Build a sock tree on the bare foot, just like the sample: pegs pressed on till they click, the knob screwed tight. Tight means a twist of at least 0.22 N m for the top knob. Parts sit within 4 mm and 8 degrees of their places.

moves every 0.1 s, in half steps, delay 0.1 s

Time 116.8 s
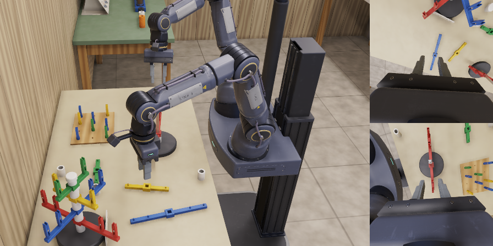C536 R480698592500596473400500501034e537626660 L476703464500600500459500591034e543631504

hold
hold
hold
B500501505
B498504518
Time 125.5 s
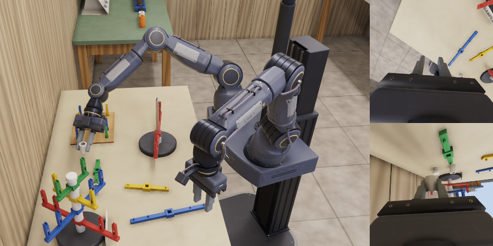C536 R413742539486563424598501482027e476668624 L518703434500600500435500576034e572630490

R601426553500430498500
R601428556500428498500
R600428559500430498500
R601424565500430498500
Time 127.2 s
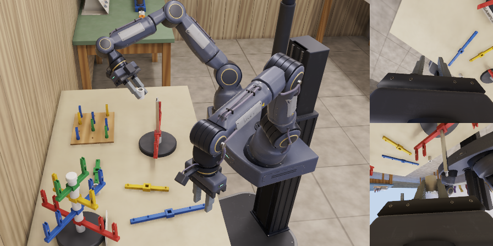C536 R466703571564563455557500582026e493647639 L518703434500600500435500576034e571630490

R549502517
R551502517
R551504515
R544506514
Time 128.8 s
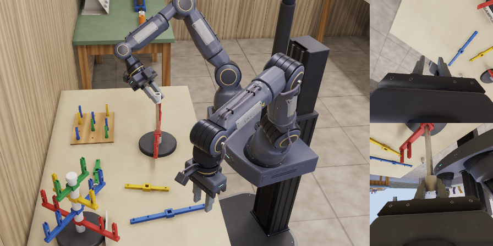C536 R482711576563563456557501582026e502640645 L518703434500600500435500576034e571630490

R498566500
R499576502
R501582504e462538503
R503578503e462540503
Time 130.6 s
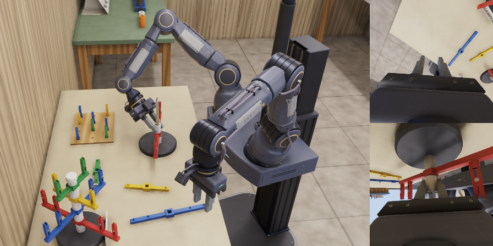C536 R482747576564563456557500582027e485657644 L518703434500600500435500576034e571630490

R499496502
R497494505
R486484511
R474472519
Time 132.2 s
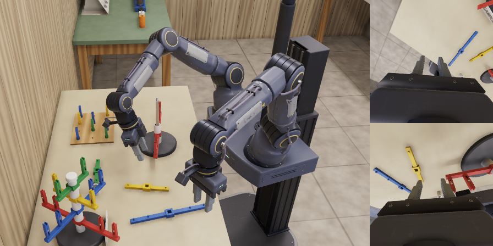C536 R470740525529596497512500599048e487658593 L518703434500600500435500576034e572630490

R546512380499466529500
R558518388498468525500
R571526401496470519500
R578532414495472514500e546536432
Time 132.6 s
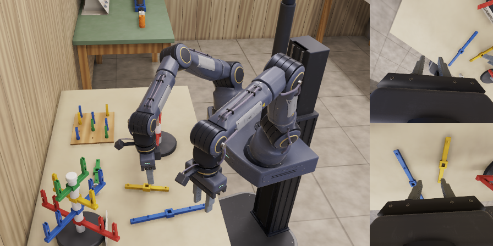C536 R481744496505600501483499599048e502665565 L518703434500600500435500576034e572630490

R570536432496480507500e536540444
R553538453499488504500e529540456
R531538474e516532474
R515534492e505520486
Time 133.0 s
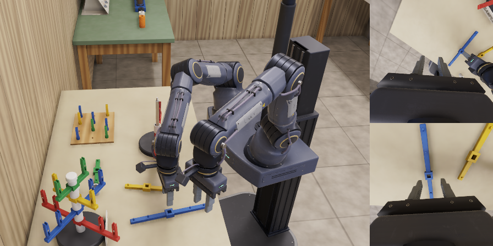C536 R494751483500600501471499596048e508671557 L518703434500600500435500576034e572630490

R502518501
hold
hold
hold
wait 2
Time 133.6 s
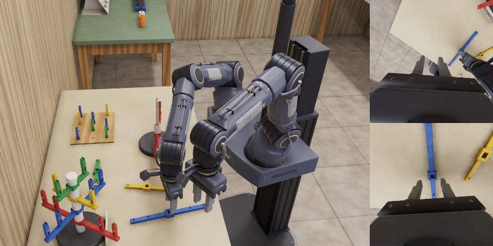C536 R495755481500600500470500596048e508673555 L518703434500600500435500576034e571630490

hold
R499498504
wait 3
R497524505
R496548507498502499500
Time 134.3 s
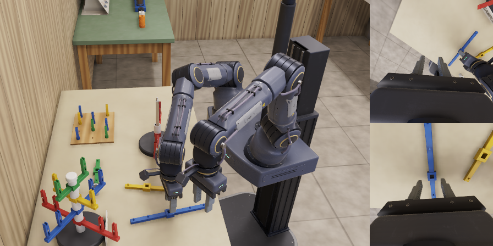C536 R495755482500600500470500596048e508673555 L518703434500600500435500576034e571630490

R497552507
R501538504500500500460
R501522504500500502460
R500508502500500500460
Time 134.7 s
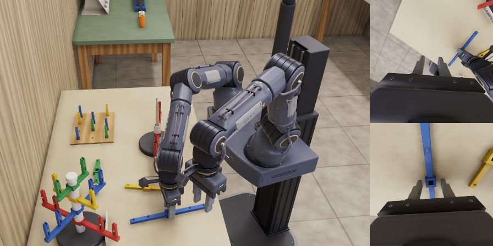C536 R494765482500600500471500596048e507678555 L518703434500600500435500576034e571630490

R500500502
R500500502500500500460
R500498502498500500471
hold
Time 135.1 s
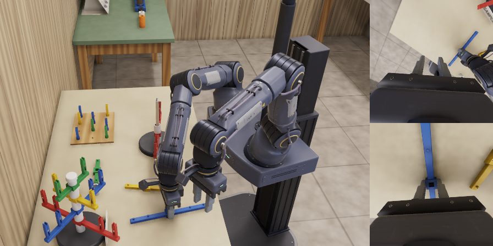C536 R494767482501600500471500596028e507679554 L518703434500600500435500576034e571630490

hold
R500498502500500502500
hold
hold
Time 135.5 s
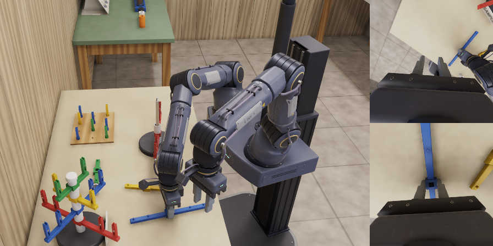C536 R494767482500600500471500596027e507678554 L518703434500600500435500576034e571630490

R500472502
R495444505
R471416527500492500500
R448398551500482500500
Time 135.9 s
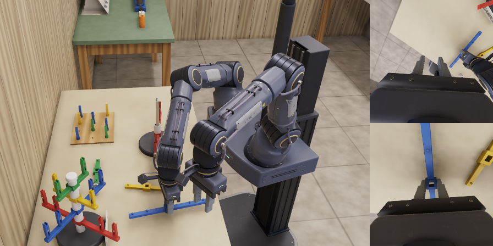C536 R493759483500600500470500595027e507675555 L518703434500600500435500576034e571630490

R438386562500480498500
R446390560500478498500
R447390555500476500500
R448390557502476501500e483466551
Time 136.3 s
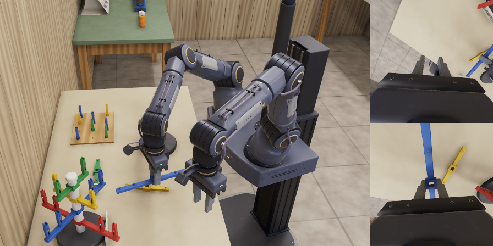C536 R480735495500600499455501589027e501661568 L518703434500600500435500576034e571630490

R448398568502474500500e482468556
R445410583500472500500
R447430597500472500500
R444446612500470500500
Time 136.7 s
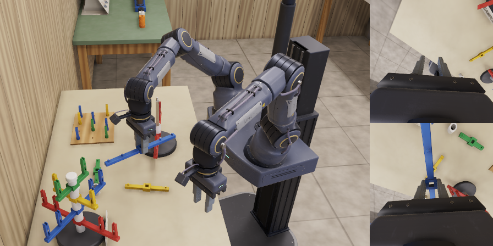C536 R468714511500600499438501578027e498652582 L518703434500600500435500576034e571630490

R450472621502470500500
R458490627502470500500
R460496626500468500500
R456498627500468500500e496486596
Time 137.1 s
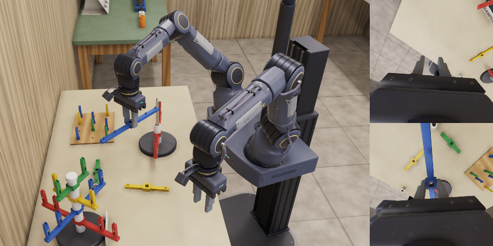C536 R456709541500600499419501559027e495642609 L518703434500600500435500576034e571630490

R457498623502468500500e498492587
R457498625502468500500e507492581
R458504627500468500500
R461512624500470500500
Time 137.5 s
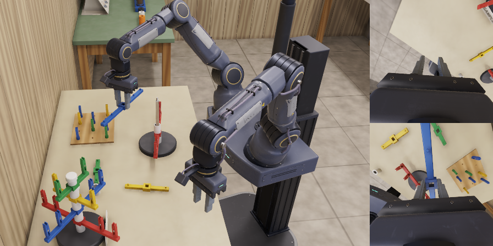C536 R447709565500600500409501541027e496641624 L518703434500600500435500576034e571630490

R469528622500470500500
R478546616500470500500
R487568604500472502500
R495584592500472502500
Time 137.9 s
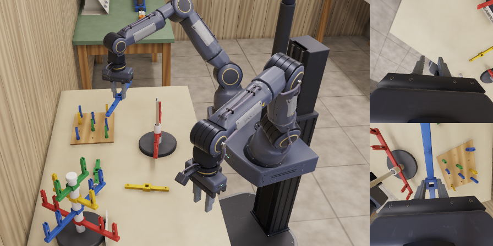C536 R441718591501600499402501519027e499640638 L518703434500600500435500576034e571630490

R502596586502474500500
R507604583502476500500
R510604578500478500500e487532540
R511598573498480500500e485534541
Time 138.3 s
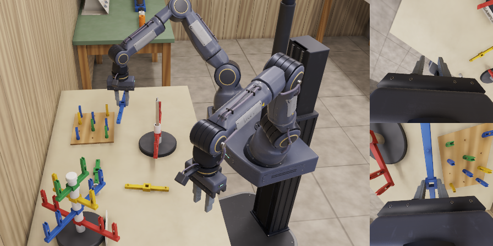C536 R441740609501600500400501499027e499644647 L518703434500600500435500576034e571630490

R509588564500484502500e483534533
R506580554500488502500e483534524
R506562536500492500500
R504542518
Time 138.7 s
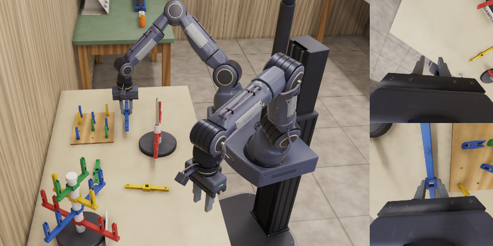C536 R442759623501600500401501487027e495652655 L518703435500600500435500576034e571630490

R502530508
R501524504
R500512502
hold
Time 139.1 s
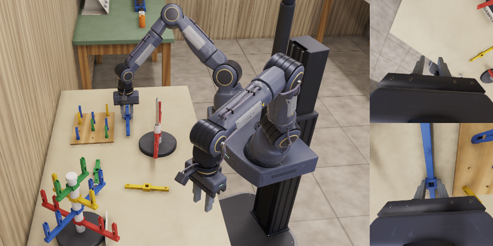C536 R443766624501600500401501487027e493656656 L518703434500600500435500576034e571631490

hold
R502498500
hold
R502500500
R501500498
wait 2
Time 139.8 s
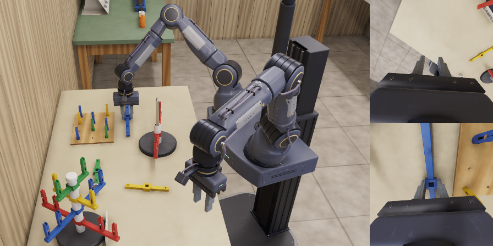C536 R442766624501600500401501487027e492656655 L518703435500600500435500576034e571631490

hold
R502496500500500500521
hold
R502496500
R500496500
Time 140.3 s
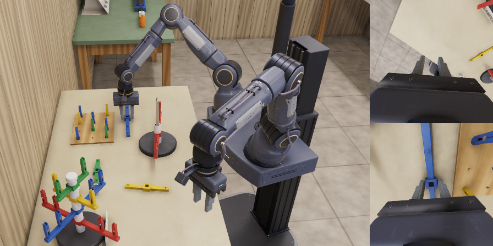C536 R443766624501600500401501487041e492656655 L518703434500600500435500576034e571631490

R502494501
R502492501500500500485
R502478501
R500460498500502500500
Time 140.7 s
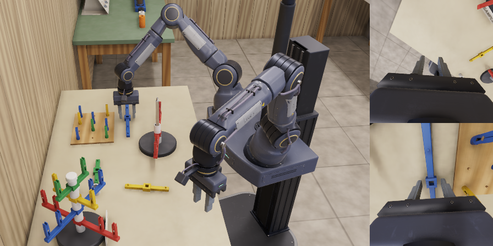C536 R443765624501600500401501487048e493655655 L518703434500600500435500576034e571631490

R489448486500516502500
R477450471500534500500
R471458466500550500500
R472468468500562500500
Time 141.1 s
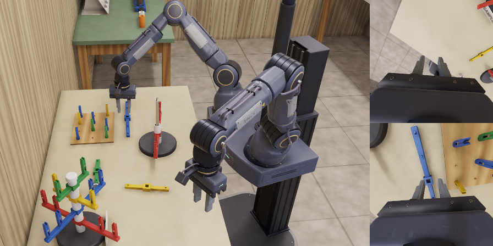C536 R439754619500600500400500505033e495651653 L518703434500600500435500576034e571631490

R477478472500566500500
R481482474500566500500
R483480473500566500500
R481478474500568500500e490500476
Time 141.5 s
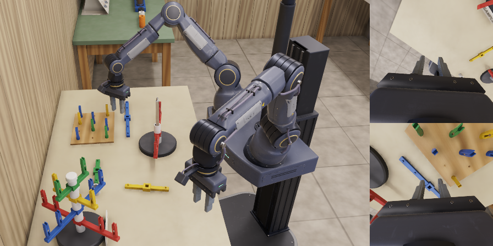C536 R434750613501600500415501553033e492650646 L518703434500600500435500576034e571631490

R480480474500568500500
R479482472500566500500
R479480470500566500500
R478478468500564502500
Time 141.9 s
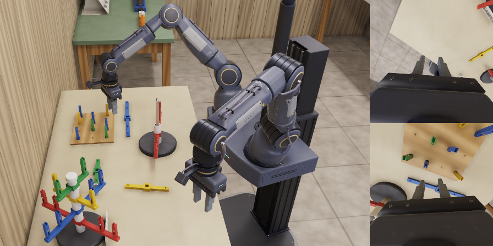C536 R429745607501600500452501588033e490650640 L518703434500600500435500576034e571631490

R478486466500552502500
R476496467500538500500
R485512481500520500500
R496524493
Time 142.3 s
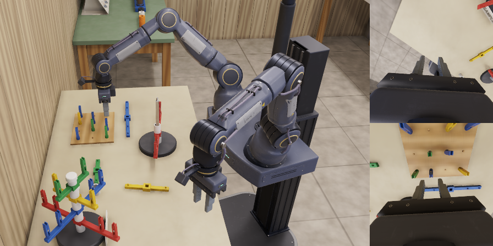C536 R423744600500600500485500599033e487651632 L518703434500600500435500576034e571631490

R500518500
hold
hold
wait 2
R501528504
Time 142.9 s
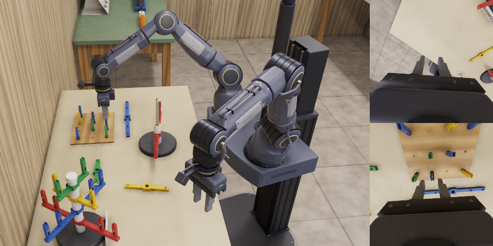C536 R423747599500600500486500599033e486653631 L518703434500600500435500576034e572631490

R501558506
R501562506
R500548502500500500467
R502528501
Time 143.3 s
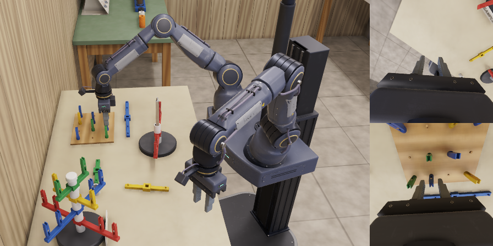C536 R423757600500600500486500599033e483657631 L518703434500600500435500576034e571631490

R502510501
hold
hold
hold
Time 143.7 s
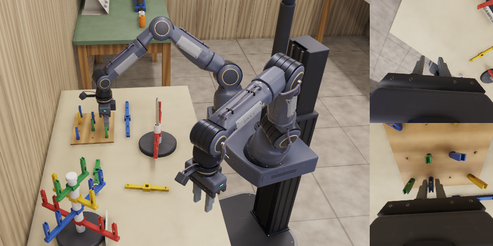C536 R423761600500600500486500599012e481659630 L518703434500600500435500576034e572631490

R500476502
R503456512
R518456559
R536468609e543464570
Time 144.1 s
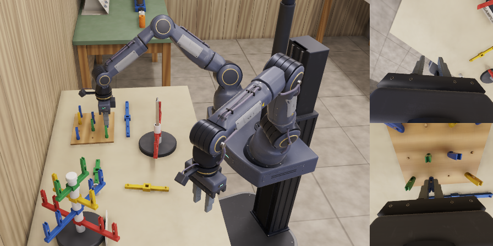C536 R423756601500600500486500599012e483656631 L518703434500600500435500576034e572631490

R537476623
R534478621
R534480617500502500500
R534480617
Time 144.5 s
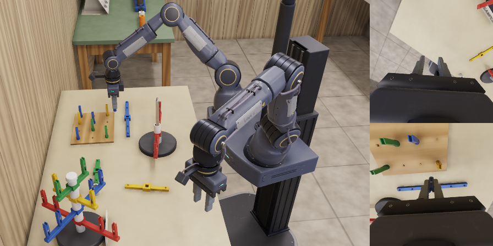C536 R431750629500600500486500599012e496647649 L518703435500600500435500576034e571631490

R534482609
R531486598
R521510565
R512532534
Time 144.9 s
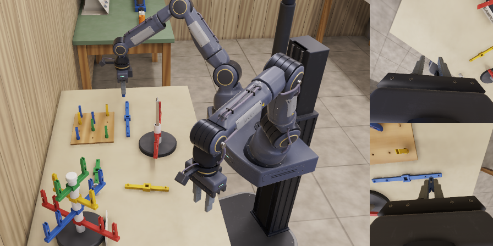C536 R437747650500600500487500599012e503645655 L518703435500600500435500576034e571631490

R505538513
R501532506500500500500
R502518501
R502504500
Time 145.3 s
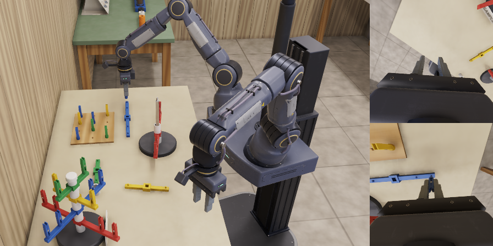C536 R438754655500600500487500599012e501648657 L518703434500600500435500576034e571631490

hold
hold
hold
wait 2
R502508500500500502500
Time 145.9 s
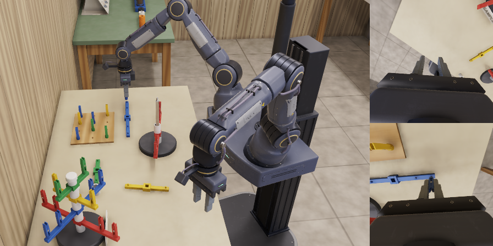C536 R438755654500600500487500599012e500648657 L518703435500600500435500576034e571631490

R504518499
R504520499
R502518501
R502516501
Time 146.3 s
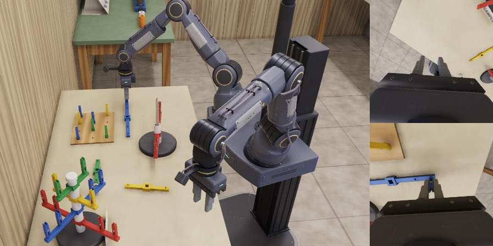C536 R439758654499600500487500599012e499649657 L518703435500600500435500576034e571631490

R502518501
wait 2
R502508501500500500521
R502506501
R502504501
hold
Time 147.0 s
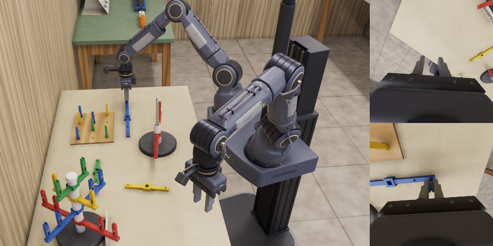C536 R439760654499600500487500599012e498650657 L518703434500600500435500576034e571631490

R502502501
R502494501
R502472500
R502450500
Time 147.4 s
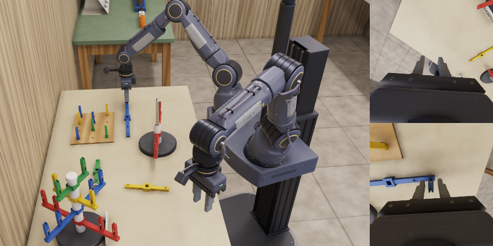C536 R439759655499600500487500599033e499650657 L518703435500600500435500576034e571631490

R500434498
R493428487
R461446449
R432474409e452524470
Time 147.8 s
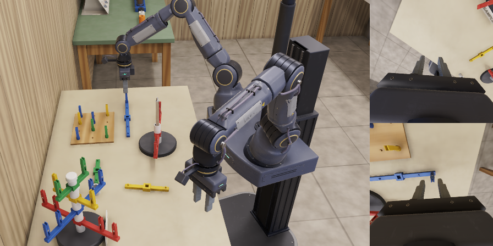C536 R435744650499600500487500599033e502645654 L518703435500600500435500576034e571631490

R420490393
R423494401
R425492398500500500500
R430492401
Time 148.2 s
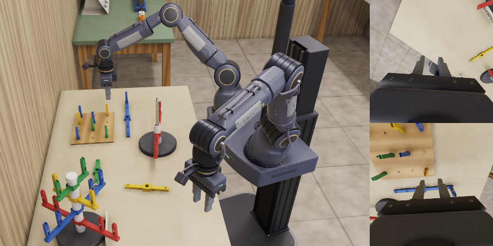C536 R417743627500600500487500599033e488654643 L518703434500600500435500576034e571630490

R436498412
R452508435
R473520463
R491526488
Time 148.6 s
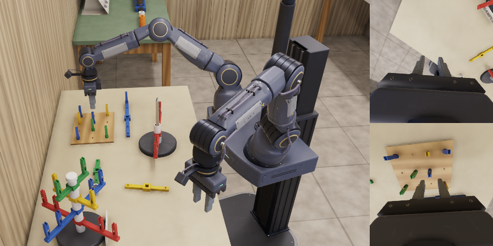C536 R406745612500600500487500599033e479663632 L518703434500600500435500576034e572630490

R498518500498500500500
hold
hold
hold
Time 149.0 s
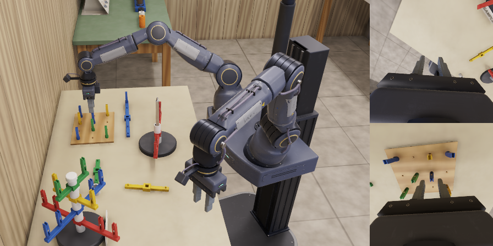C536 R406747611500600499487501599033e478665632 L518703434500600500435500576034e572630490

hold
R502530501500496500500
R503558503500492500500
R505564503
R502548501500498500467
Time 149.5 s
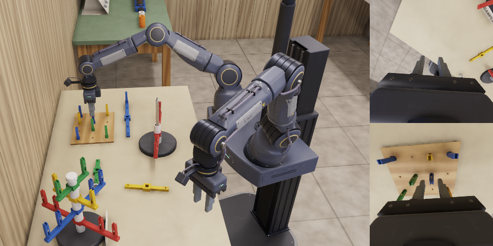C536 R406754612500600499484501599033e477668632 L518703434500600500435500576034e572630490

R502528501
R500508502
hold
hold
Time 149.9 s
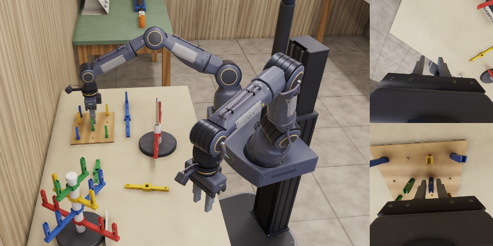C536 R406761612500600499483501599019e475671632 L518703434500600500435500576034e572630490

R502498500
hold
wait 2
R502474500
R505446503
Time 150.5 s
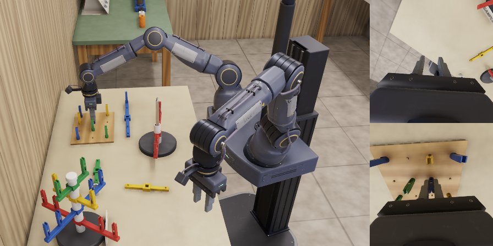C536 R406761612500600499483501599012e475671632 L518703434500600500435500576034e572630490

R520420516
R543408533500502500500
R562414553e560424548
R575440567500502500500e566432554
